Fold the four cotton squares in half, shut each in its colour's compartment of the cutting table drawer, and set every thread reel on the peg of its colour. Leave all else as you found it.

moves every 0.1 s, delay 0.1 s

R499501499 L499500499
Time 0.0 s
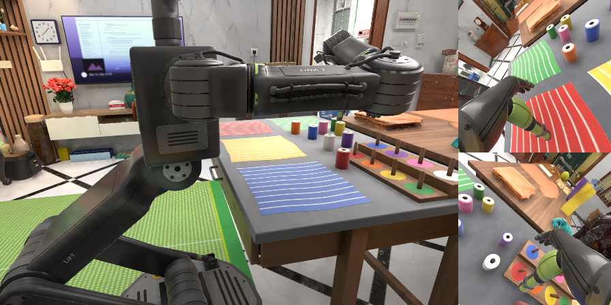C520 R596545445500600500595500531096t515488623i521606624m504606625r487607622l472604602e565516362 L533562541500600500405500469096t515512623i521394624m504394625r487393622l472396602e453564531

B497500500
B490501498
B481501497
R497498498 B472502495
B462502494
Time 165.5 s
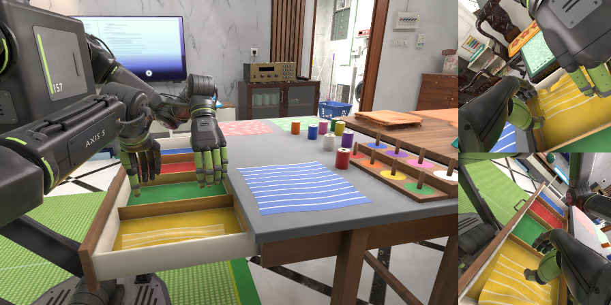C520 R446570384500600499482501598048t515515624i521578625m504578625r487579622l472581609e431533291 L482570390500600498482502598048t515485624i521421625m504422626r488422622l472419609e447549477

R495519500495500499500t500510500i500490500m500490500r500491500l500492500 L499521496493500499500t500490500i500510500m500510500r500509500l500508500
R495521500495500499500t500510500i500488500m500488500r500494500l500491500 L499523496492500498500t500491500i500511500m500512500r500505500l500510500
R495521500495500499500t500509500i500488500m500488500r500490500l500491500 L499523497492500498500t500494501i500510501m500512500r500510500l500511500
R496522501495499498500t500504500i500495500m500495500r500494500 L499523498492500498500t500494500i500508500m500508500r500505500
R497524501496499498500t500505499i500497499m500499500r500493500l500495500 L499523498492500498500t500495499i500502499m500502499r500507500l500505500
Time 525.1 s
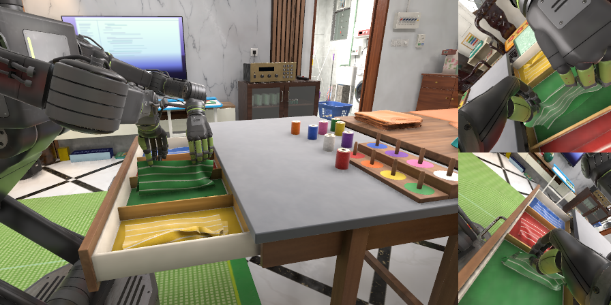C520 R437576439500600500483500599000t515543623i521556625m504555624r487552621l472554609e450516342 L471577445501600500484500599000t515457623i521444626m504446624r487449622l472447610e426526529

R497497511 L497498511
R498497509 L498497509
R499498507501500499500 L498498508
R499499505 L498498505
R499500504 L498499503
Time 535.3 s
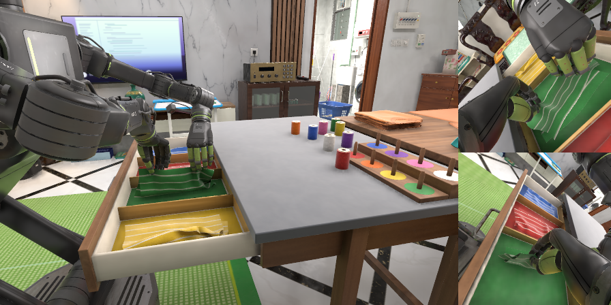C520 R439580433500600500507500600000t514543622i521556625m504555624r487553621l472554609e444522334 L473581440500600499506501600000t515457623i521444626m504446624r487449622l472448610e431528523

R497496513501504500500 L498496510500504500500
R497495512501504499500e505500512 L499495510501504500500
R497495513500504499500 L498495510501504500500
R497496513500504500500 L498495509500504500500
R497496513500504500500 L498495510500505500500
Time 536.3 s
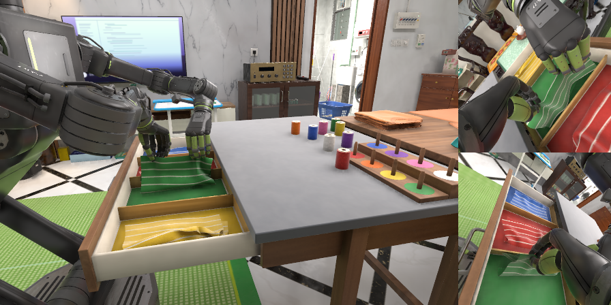C520 R437576446500600500521500598000t514543622i521556625m504555624r487553622l472554609e448526348 L471576450500600499521501598000t515457623i521444626m504446624r487449622l472448610e429525528

hold
hold
hold
hold
hold
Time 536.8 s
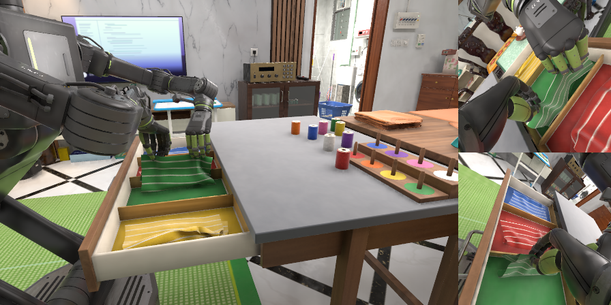C520 R437576447500600500522500598000t514543622i521556625m504555624r487553622l472554609e448526348 L471576451500600499521501598000t515457623i521444626m504446624r487449622l472448610e428524528

hold
hold
R499501499
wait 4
R499502498 L499501499
R500504496 L500503498501501500500
R501506495 L500505496
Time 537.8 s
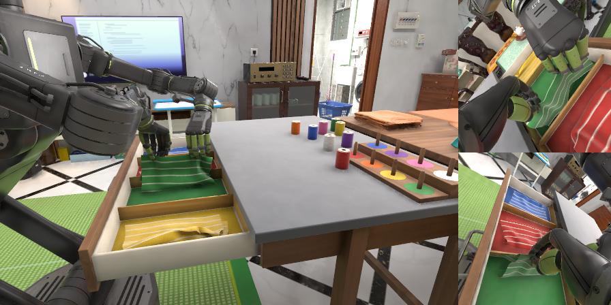C520 R437576446500600500522500598000t514543622i521556625m504555624r487553622l472554609e448526348 L471576451500600499521501598000t515457623i521444626m504446624r487449622l472448610e429525528

R502507494 L501506495
R502507493 L501507493
R501507491 L500507491
R500508490 L501508491
R500508490 L501508491
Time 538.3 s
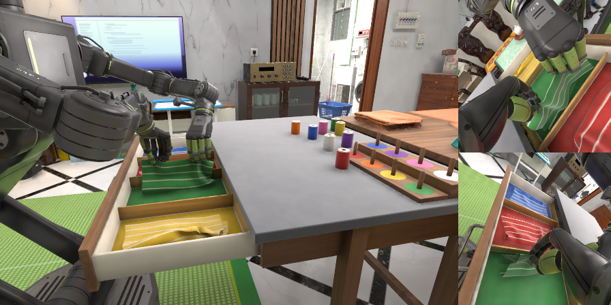C520 R438580443500600500522500598000t514543622i521556625m504555624r487553622l472554609e446527343 L472579448500600500522500598000t515457623i521444626m504446624r487449622l472448610e430527525

R501508491 L501507490
R502508490 L500507490
R501508490 L500507490
R501508490 L500508490
R501507490 L500508490
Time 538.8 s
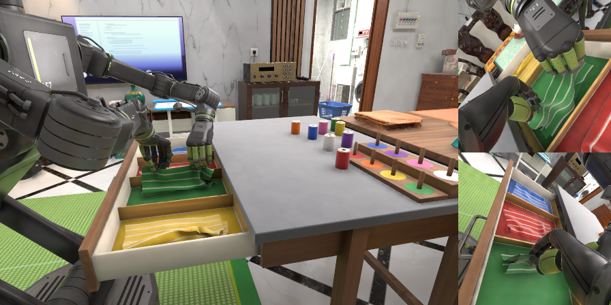C520 R439584438500600500522500598000t514543622i521556625m504555624r487553622l472554609e444528338 L472583442500600500522500598000t515457623i521444626m504446624r487449622l472448610e433529521

R501508490 L501507489
R501509490 L501507489
R501508490 L501508490
R501508490 L501507491e505499493
R501508490 L501507491
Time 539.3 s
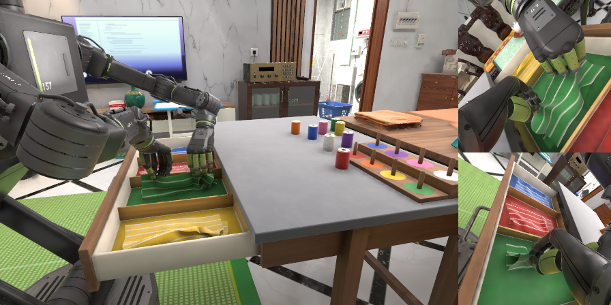C520 R440588432500600500522500598000t514543622i521556625m504555624r487553621l472554609e441529333 L473587437500600500522500598000t515457623i521444626m504446624r487449622l472448610e435531516

R501508491 L501507491
R501507491 L501508491
R501506491 L502507492
R500505493 L501506493
R500503495 L500504494
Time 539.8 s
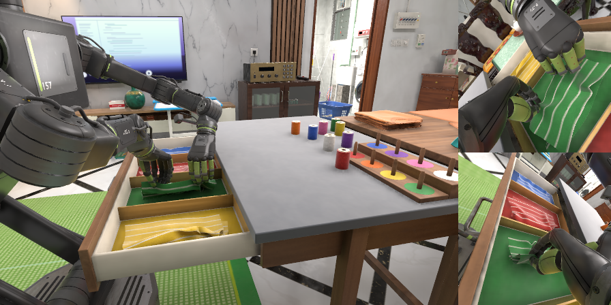C520 R441591427500600500522500598000t514543622i521556625m504555624r487553621l472554609e439529329 L474591432500600500522500598000t515457623i521444626m504446624r487449622l472448610e436533512

R500502496 L500503495
hold
R499501499
L499500500
hold
